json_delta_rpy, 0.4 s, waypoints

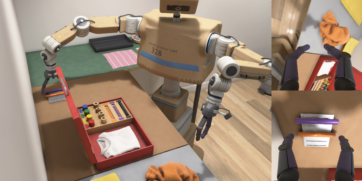R 446 -544 43, 0 0 -100, -81 58 0, 126, tips 0 -75 146, 0 74 147. L 452 351 147, 43 -4 -90, 89 -10 44, 40, tips 0 28 146, 0 -28 147. Base. Camera 1283 555 905, -70 -45 -55, -54 84 1

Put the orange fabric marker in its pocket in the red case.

{"right": {"position": {"x": 0.0, "y": 2.8, "z": -4.1}, "thumb": {"thumb_x": 0.0, "thumb_y": 0.5, "thumb_z": 0.1}, "index": {"index_x": 0.0, "index_y": -0.1, "index_z": 0.1}}, "left": {"position": {"x": -0.1, "y": 0.0, "z": 0.0}, "grip": 0.32, "thumb": {"thumb_x": 0.0, "thumb_y": 0.2, "thumb_z": 0.0}, "index": {"index_x": 0.0, "index_y": -0.6, "index_z": -0.1}}}
